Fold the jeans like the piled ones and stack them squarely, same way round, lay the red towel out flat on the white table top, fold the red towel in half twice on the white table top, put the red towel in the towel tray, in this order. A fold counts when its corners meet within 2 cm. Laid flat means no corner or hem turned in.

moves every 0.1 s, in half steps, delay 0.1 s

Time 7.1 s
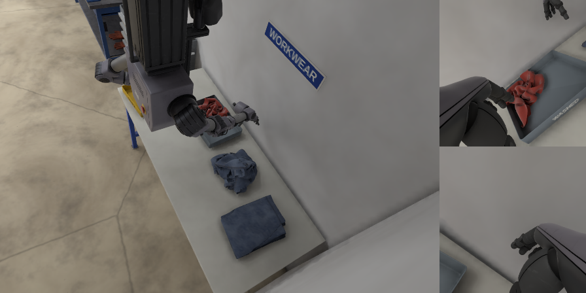C555 R604849545500600501588500548096t515488623i526605624m505606625r484606622l460602603e540771468 L485833576500600500412500453096t515512623i526395624m505394625r484394622l460398603e390765537

hold
E491500
E469500
E437500
E403500
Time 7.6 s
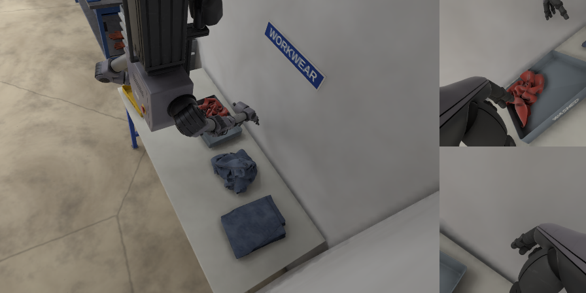C555 R604849545500600501588500548096t515488623i526605624m505606625r484606622l460602603e540771468 L485833576500600500412500453096t515512623i526395624m505394625r484394622l460398603e390765537

E376500
E358500
E353500
E359500
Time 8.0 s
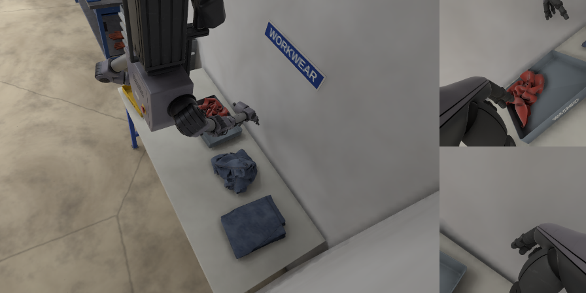C555 R604849545500600501588500548096t515488623i526605624m505606625r484606622l460602603e540771468 L485833576500600500412500453096t515512623i526395624m505394625r484394622l460398603e390765537

E380500
E411500
E447500
hold
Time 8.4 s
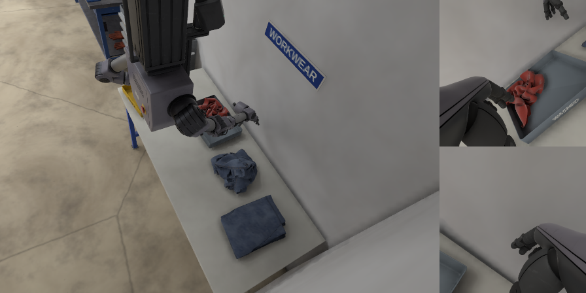C555 R604849545500600500588500548096t515488623i526605624m505606625r484606622l460602603e540771468 L485833576500600500412500453096t515512623i526395624m505394625r484394622l460398603e390765537

hold
hold
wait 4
R502502498
R506504492498502498500
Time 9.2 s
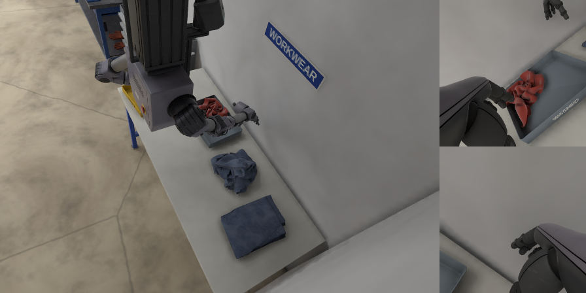C555 R605849545500600500588500548096t515488623i526605624m505606625r484606622l460602603e540771468 L485833576500600500412500453096t515512623i526395624m505394625r484394622l460398603e390765537

R509508482496504496500
R513514471494506494500
R518520461492506492500
R524522453490508490500
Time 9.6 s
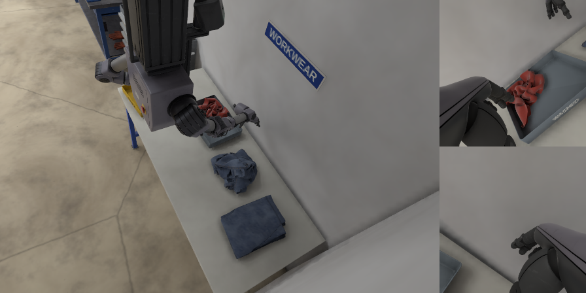C555 R606850542502600498589499546096t515488623i526605624m505606625r484606622l460602603e540772467 L485833576500600500412500453096t515512623i526395624m505394625r484394622l460398603e390765537

R530524443488510488500
R533526431485512485500
R539526420483512483500
R541524414483514481500
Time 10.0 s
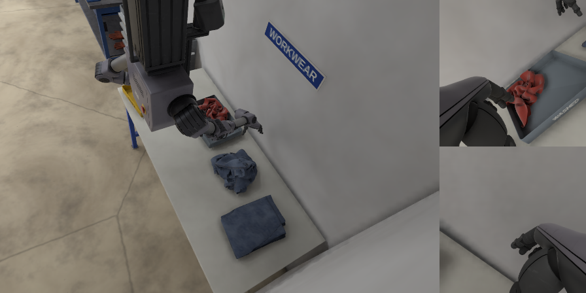C555 R613855529510599489592495540096t515488623i526605624m505606625r484606622l460602603e540775463 L485833576500600500412500453096t515512623i526395624m505394625r484394622l460398603e390765537

R546520406481514477500
R546518396481514475500
R550514386481514473500
R551512372481516469500
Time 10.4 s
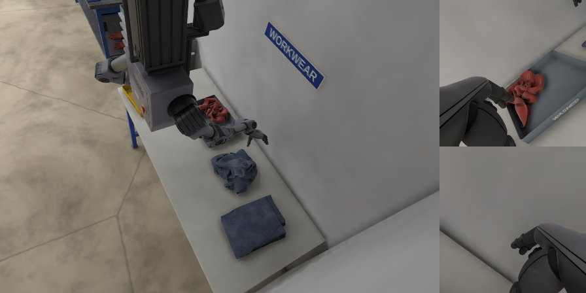C555 R622859509523594475594485532096t515488623i526605624m505606625r484606622l460602603e539779458 L485833576500600500412500453096t515512623i526395624m505394625r484394622l460398603e390765537

R551508362481516465500
R544506352484516461500
R538504340490514458500
R528504337498508458500
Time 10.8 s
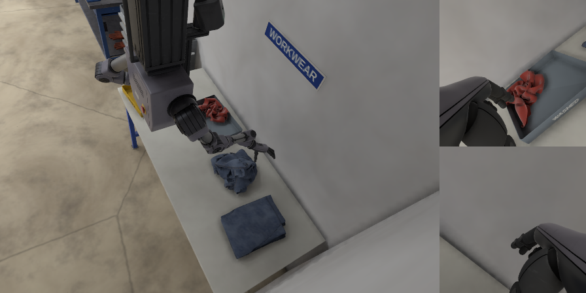C555 R633861480541582460591467524096t515488623i526605624m505606625r484606622l460602603e536784448 L485833576500600500412500453096t515512623i526395624m505394625r484394622l460398603e390765537

R518502345504500462500
R509500362511494468500
R501500372515488473500
R493498380517482479500
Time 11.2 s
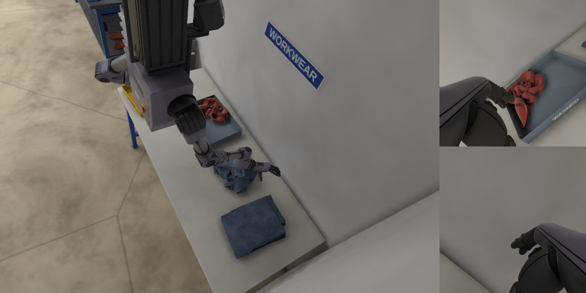C555 R638861448561570461579443521096t515488623i526605624m505606625r484606622l460602603e530790431 L485833576500600500412500453096t515512623i526395624m505394625r484394622l460398603e390765537

R486498386517476485500
R478496399520474493500
R472494405520472499500
R466492411518472507500
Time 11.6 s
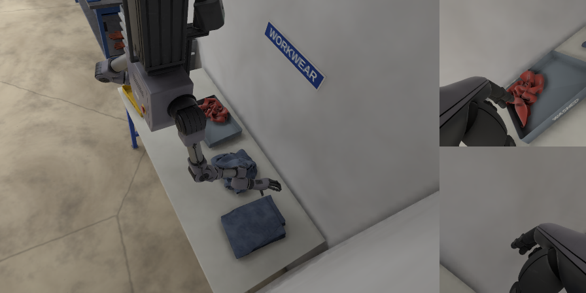C555 R635860425572566481569432525096t515488623i526605624m505606625r484606622l460602603e522792411 L485833576500600500412500453096t515512623i526395624m505394625r484394622l460398603e390765537

R459494414519474515500
R455494420517476521500
R451494426515478525500
R447494428511482530500
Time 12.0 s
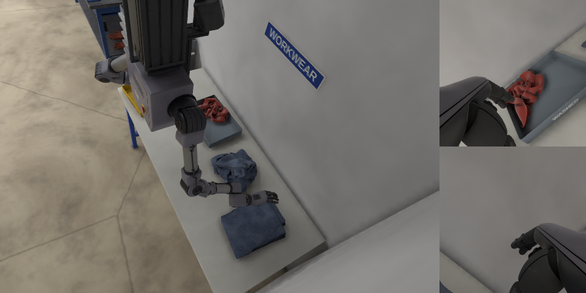C555 R627859408567574503570435530096t515488623i526605624m505606625r484606622l460602603e514789391 L485833576500600500412500453096t515512623i526395624m505394625r484394622l460398603e390765537

R447492430509486534500
R447490434507490536500
R448490438503496536500
R448488442501500536500e483446427
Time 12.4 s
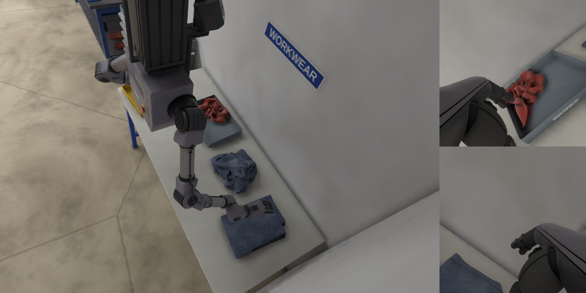C555 R615858394546587515580451534096t515488623i526605624m505606625r484606622l460602603e508780373 L485833576500600500412500453096t515512623i526395624m505394625r484394622l460398603e390765537

R450486444499504536500
R454484448495506534500
R456482454493510530500
R460480460493512524500
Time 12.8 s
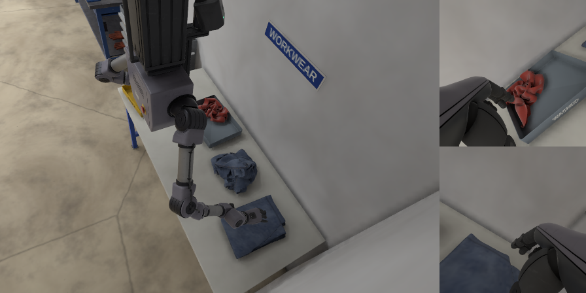C555 R603856382523596514591474533096t515488623i526605624m505606625r484606622l460602603e505769359 L485833576500600500412500453096t515512623i526395624m505394625r484394622l460398603e390765537

R465480463493514522500
R469478467493514518500
R473480473495514514500
R473480477494514512500
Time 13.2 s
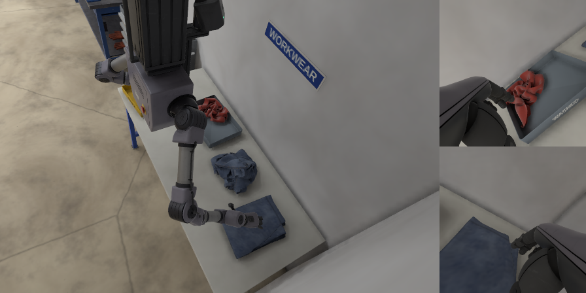C555 R595852374507600507596491525096t515488623i526605624m505606625r484606622l460602603e506757349 L485833576500600500412500453096t515512623i526395624m505394625r484394622l460398603e390765537

R477480483494512510500
R481482487494510506500
R484482493496510504500
R484484497498510502500
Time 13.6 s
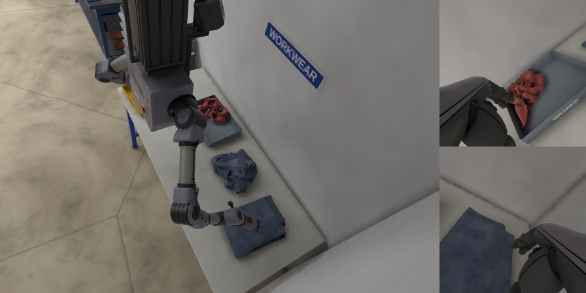C555 R590848370501600502599499516096t515488623i526605624m505606625r484606622l460602603e508747343 L485833576500600500412500453096t515512623i526395624m505394625r484394622l460398603e390765537

R488486498498508502500
R488488500498508502500
R490488500500506500500
R492490502500504500500
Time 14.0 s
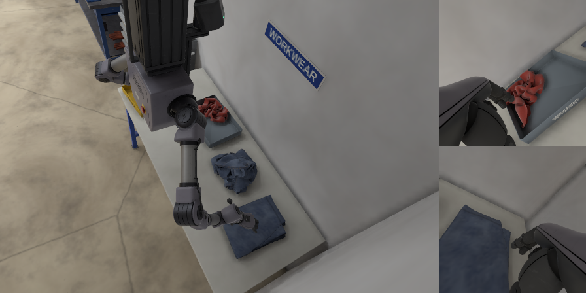C555 R587845370500600500600500510096t515488623i526605624m505606625r484606622l460602603e511741340 L485833576500600500412500453096t515512623i526395624m505394625r484394622l460398603e390765537

R494492502500504500500
R494494504
R496494502500502500500
R498496500
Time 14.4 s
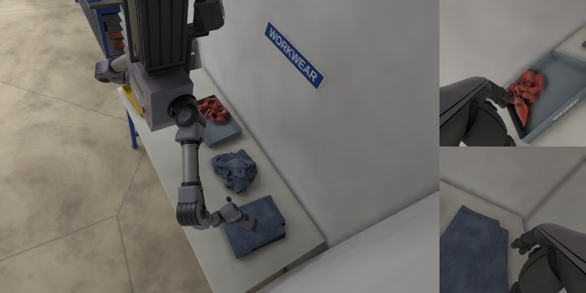C555 R586843370500600500600500507096t515488623i526605624m505606625r484606622l460602603e513737339 L485833576500600500412500453096t515512623i526395624m505394625r484394622l460398603e390765537

hold
hold
hold
R500500502
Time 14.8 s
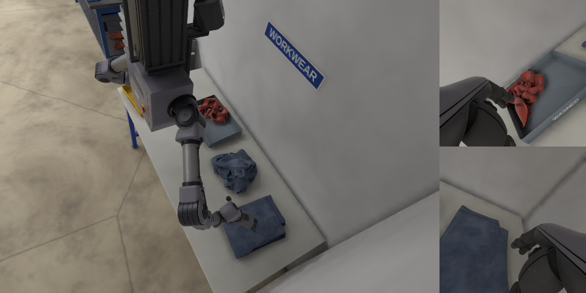C555 R585843370500600500600500506096t515488623i526605624m505606625r484606622l460602603e514736339 L485833576500600500412500453096t515512623i526395624m505394625r484394622l460398603e390765537

R498500502
R498500504 B500498500
R496500506 B500496500
R496500508 B500495500
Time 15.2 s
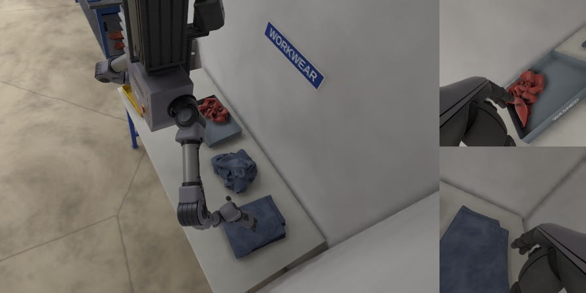C555 R585843370500600500600500507096t515488623i526605624m505606625r484606622l460602603e513736338 L486833575500600500412500453096t515512623i526395624m505394625r484394622l460398603e390765536

R494500510 B500494500
R492500512 B500493500
R492500512 B500492500
R491500514 B500491500
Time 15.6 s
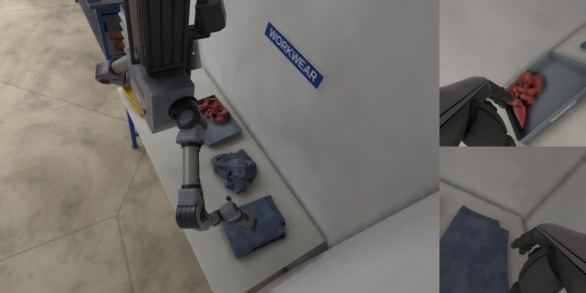C555 R585843370500600500600500506096t515488623i526605624m505606625r484606622l460602603e512737337 L487833573500600500412500453096t515512623i526395624m505394625r484394622l460398603e391765534

R489500520 B500490500
R489500520 B500489500
R489500522 B500487500
R487500523 B500486500
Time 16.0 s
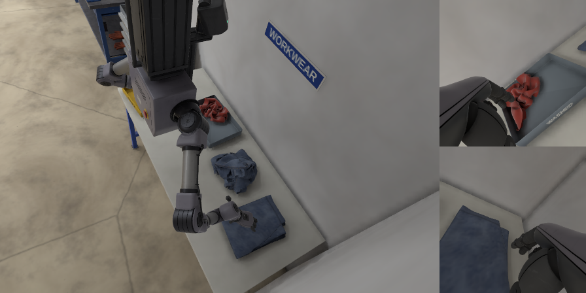C555 R585843371500600500600500506096t515488623i526605624m505606625r484606622l460602603e510741334 L489833569500600500412500453096t515512623i526395624m505394625r484394622l460398603e393765531

R487500525 B500486500
R485500527 B500486500
R485500529 B500485500
R485500527 B500484500
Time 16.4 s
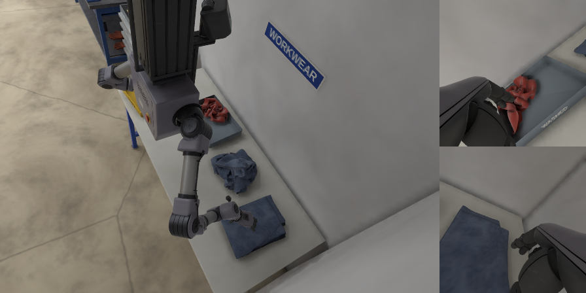C555 R585843371500600500600500506096t515488623i526605624m505606625r484606622l460602603e507745331 L492833564500600500412500453096t515512623i526395624m505394625r484394622l460398603e396765525

R483500529 B500483500
R483500531 B500483500
R483500531 B500482500
R483500531 B500482500
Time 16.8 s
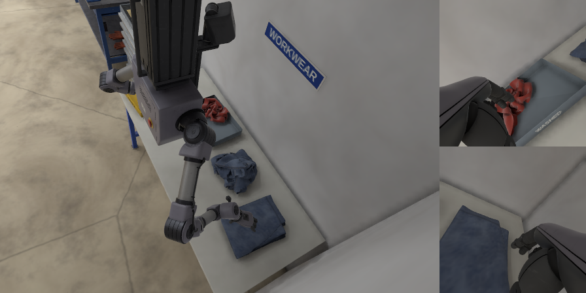C555 R585843371500600500600500506096t515488623i526605624m505606625r484606622l460602603e504751329 L495833558500600500412500453096t515512623i526395624m505394625r484394622l460398603e399765519

R483500529 B500482500
R483500531 B500483500
R481500531 B500483500
R483498531 B500483500
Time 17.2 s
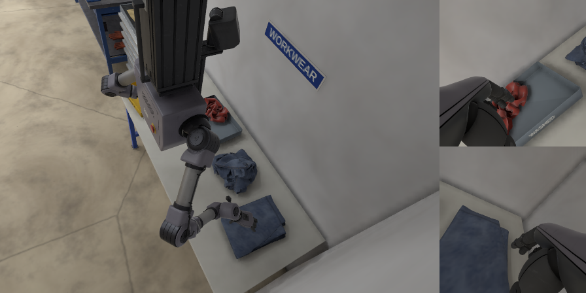C555 R585843370500600500600500506096t515488623i526605624m505606625r484606622l460602603e500757328 L499833551500600500412500453096t515512623i526395624m505394625r484394622l460398603e403765513

R485500531 B500483500
R485500529 B500483500
R485500527 B500484500
R483500529 B500484500
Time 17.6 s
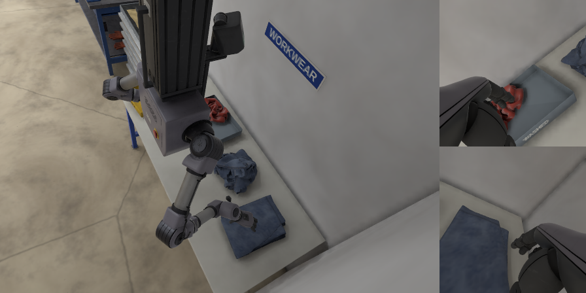C555 R585843370500600500600500506096t515488623i526605624m505606625r484606622l460602603e496763329 L502833545500600500412500453096t515512623i526395624m505394625r484394622l460398603e406765507

R485500527 B500484500
R485500527 B500485500
R487500523 B500487500
R487500523 B500488500
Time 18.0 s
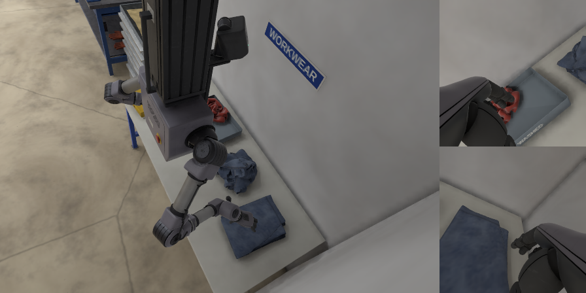C555 R585843370500600500600500506096t515488623i526605624m505606625r484606622l460602603e493768331 L505833539500600500412500453096t515512623i526395624m505394625r484394622l460398603e409765501

R489500520 B500488500
R491500518 B500489500
R491500516 B500490500
R491500514 B500492500
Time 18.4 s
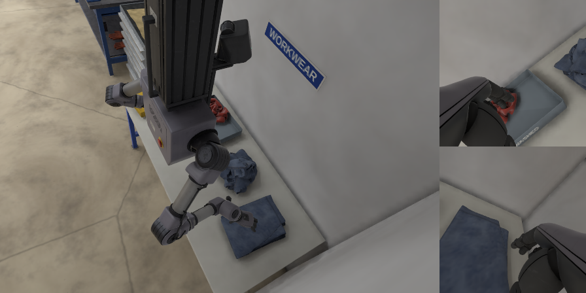C555 R585843370500600500600500506096t515488623i526605624m505606625r484606622l460602603e491771333 L507833535500600500412500453096t515512623i526395624m505394625r484394622l460398603e412765496

R492500512 B500493500
R494500510 B500494500
R496500508 B500495500
R496500506 B500496500
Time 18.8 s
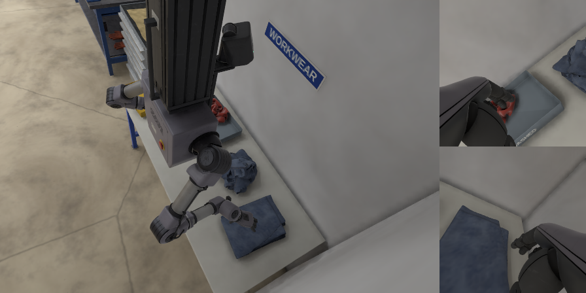C555 R585843370500600500600500506096t515488623i526605624m505606625r484606622l460602603e489772335 L509833533500600500412500453096t515512623i526395624m505394625r484394622l460398603e413765494

hold
hold
hold
hold
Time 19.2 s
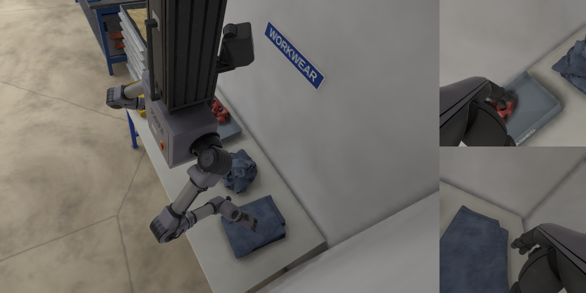C555 R585843370500600500600500506096t515488623i526605624m505606625r484606622l460602603e489773335 L509833532500600500412500453096t515512623i526395624m505394625r484394622l460398603e414765493

R500506500e500506500 L500506500e500506500
R500518500e500518500 L500518500e500518500
R500532500e500532500 L500532500e500532500
R500544500e500542502 L500544500e502544496
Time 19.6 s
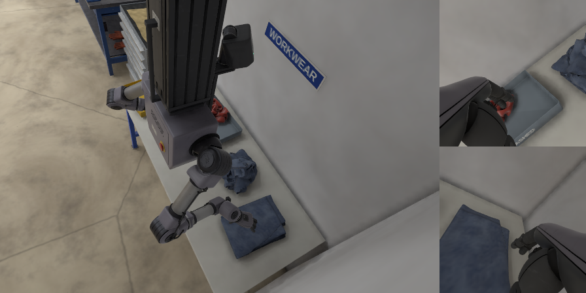C555 R585845370500600500600500506096t515488623i526605624m505606625r484606622l460602603e489774336 L509836532500600500412500453096t515512623i526395624m505394625r484394622l460398603e414766493

R500554500e500546504 L500554500e506552490
R500550500e500546502 L500550500e504548494
R500546500e500544502 L500546500e502546498
R500540500e500540498 L500540500e498540502
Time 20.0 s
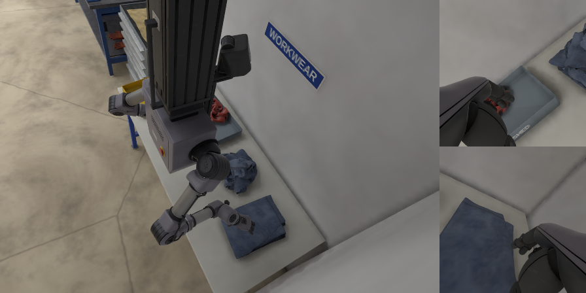C555 R585856370500600500600500506096t515488623i526605624m505606625r484606622l460602603e489783336 L509846532500600500412500453096t515512623i526395624m505394625r484394622l460398603e415776491

R500544500e500542500 L500544500e500544498
R500542500e500542500 L500542500e500542500
R500542500e500542500 L500542500e500542500
R500538500e500540498 L500538500e498540502
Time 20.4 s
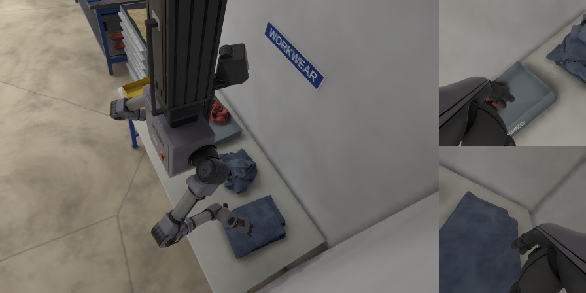C555 R585865370500600500600500506096t515488623i526605624m505606625r484606622l460602603e489792336 L509855532500600500412500453096t515512623i526395624m505394625r484394622l460398603e415786491

R500540500e500542500 L500540500e498542502
R500540500e500542500 L500540500e498542502
R500542500e500542500 L500542500e500542500
R500536500e500540498 L500536500e496538504
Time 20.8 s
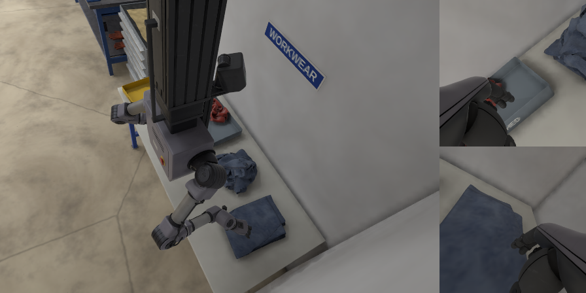C555 R585874370500600500600500506096t515488623i526605624m505606625r484606622l460602603e489801336 L509864532500600500412500453096t515512623i526395624m505394625r484394622l460398603e414794492

R500524500e498534496 L500524500e494528510
hold
L500502500
hold
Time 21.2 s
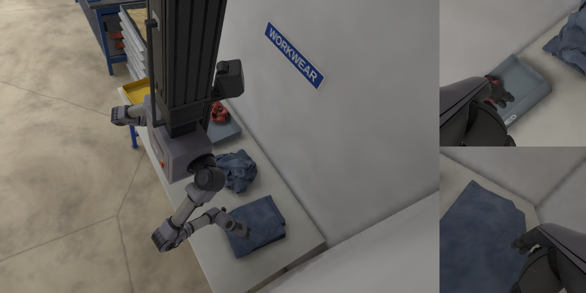C555 R585878370500600500600500506096t515488623i526605624m505606625r484606622l460602603e489808335 L509868532499600500412500453096t515512623i526395624m505394625r484394622l460398603e414800493

hold
R500502500
E502500
E519500
E548500
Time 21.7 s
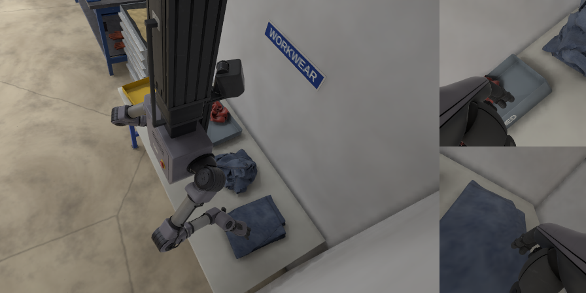C555 R585878370500600500600500506096t515488623i526605624m505606625r484606622l460602603e489807335 L509868532500600500412500453096t515512623i526395624m505394625r484394622l460398603e414800493

E580500
E600500
E602500
E581500
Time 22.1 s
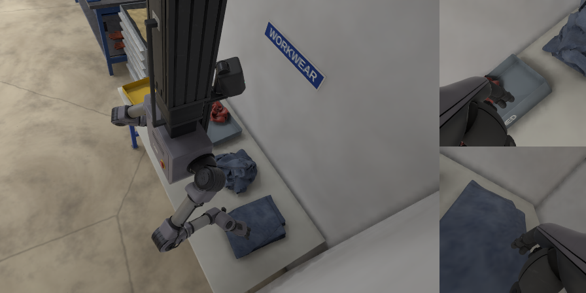C555 R585878370500600500600500506096t515488623i526605624m505606625r484606622l460602603e489807335 L509868532500600500412500453096t515512623i526395624m505394625r484394622l460398603e414800493

hold
hold
hold
hold
